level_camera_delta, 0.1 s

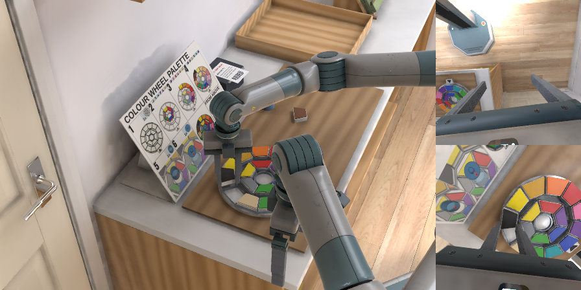R -4 1240 1187, 0 100 0, 100 0 7, 40. L 114 968 724, 0 100 0, -38 0 -93, 128. Base. Camera 1302, -2 68 73, 100 3 0

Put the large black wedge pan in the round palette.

R500502500500500500491 L500500500 B500500500
